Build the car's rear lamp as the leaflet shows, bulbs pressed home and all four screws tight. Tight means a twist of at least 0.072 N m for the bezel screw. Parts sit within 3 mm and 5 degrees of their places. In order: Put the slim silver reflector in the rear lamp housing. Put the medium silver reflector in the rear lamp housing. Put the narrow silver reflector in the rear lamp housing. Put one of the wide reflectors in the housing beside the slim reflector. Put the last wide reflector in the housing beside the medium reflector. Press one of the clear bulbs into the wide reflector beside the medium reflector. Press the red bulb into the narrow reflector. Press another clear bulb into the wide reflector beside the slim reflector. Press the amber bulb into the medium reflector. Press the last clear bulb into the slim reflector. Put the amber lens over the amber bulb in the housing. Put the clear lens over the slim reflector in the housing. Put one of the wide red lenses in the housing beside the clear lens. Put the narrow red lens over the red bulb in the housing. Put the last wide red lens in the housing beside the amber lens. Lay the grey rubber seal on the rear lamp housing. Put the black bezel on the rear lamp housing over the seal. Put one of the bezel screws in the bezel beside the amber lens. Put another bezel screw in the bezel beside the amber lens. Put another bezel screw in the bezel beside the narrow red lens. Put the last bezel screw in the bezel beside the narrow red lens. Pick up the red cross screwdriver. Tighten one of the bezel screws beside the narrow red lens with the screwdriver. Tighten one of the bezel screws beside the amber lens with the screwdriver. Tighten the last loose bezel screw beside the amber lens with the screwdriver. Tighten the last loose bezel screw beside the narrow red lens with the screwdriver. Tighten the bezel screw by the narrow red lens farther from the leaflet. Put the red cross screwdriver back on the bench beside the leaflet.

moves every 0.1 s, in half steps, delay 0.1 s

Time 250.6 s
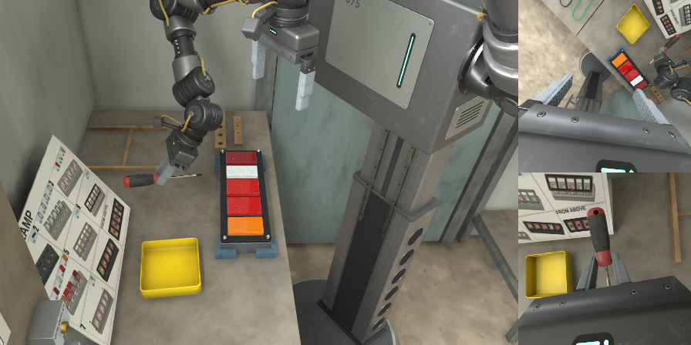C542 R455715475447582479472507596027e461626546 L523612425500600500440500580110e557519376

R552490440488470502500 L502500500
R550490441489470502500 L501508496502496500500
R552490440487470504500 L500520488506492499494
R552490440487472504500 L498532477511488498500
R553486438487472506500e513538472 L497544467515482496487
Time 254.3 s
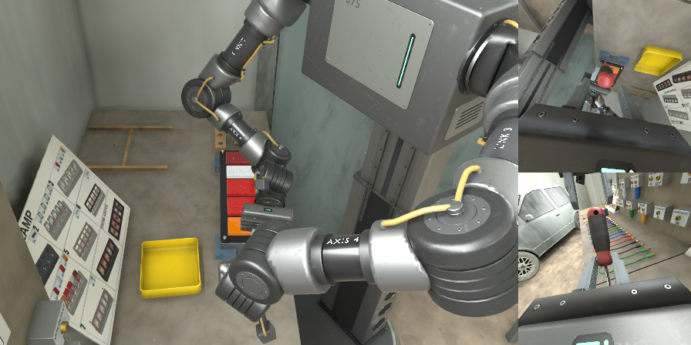C542 R519699398486521403401500515027e485666504 L517680382510571569401511503052e564593323

L499498504 B490500463
R500498504 B488501455
L500498504 B486501448
R500500502 B484501440
B482501435
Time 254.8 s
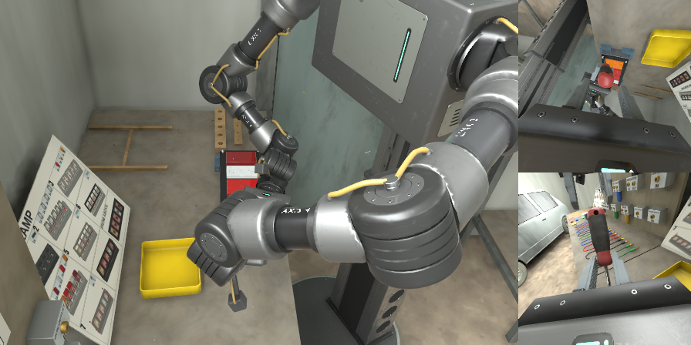C542 R515699413472521406404500529027e496666522 L510680397520571567402511518052e549593332

B480501429
R502498504 B479501425
B478502420
B478502418
L501500502 B478502419
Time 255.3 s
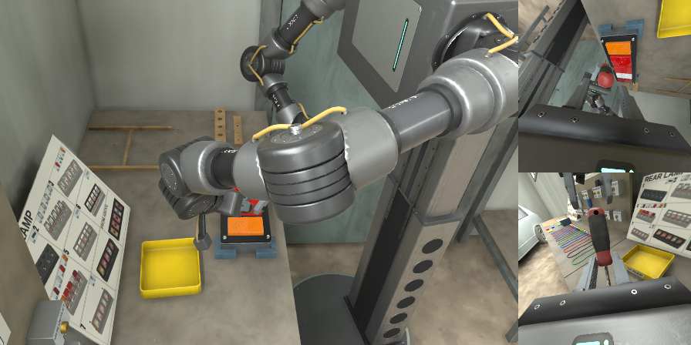C542 R513699441448521417415500553027e524666551 L504680426537571559410511543052e524593353

B477502418
L502500499 B477502418
B478502421
B480502425
B481502430
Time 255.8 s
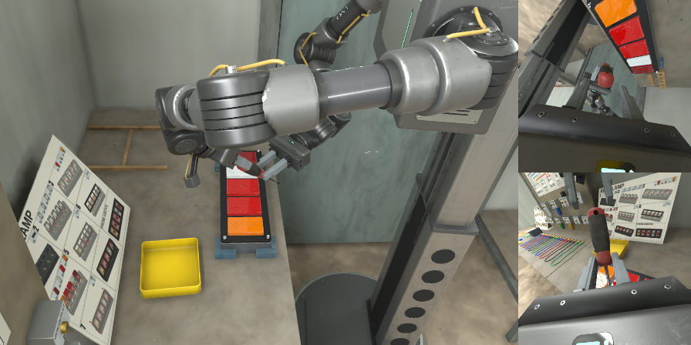C542 R520699471425520437435500576027e564666573 L508680460554571545428511568052e504593385

B482501435
B483501442
B485501448
R500500497 B487501454
L500500497 B490501464
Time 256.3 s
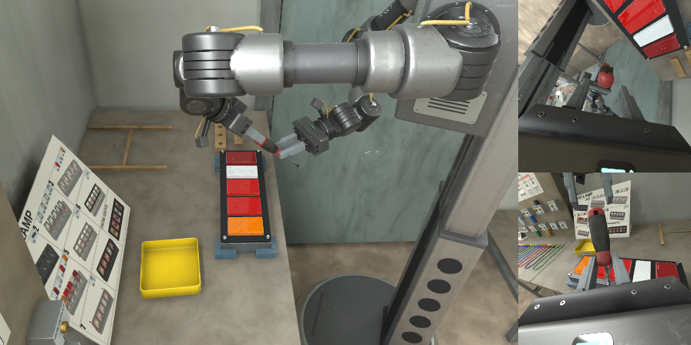C542 R532699493412520456455500590027e599666581 L517680485563571531446511583052e496593413

B493501472
B495501481
R497500497 B497501490
hold
hold
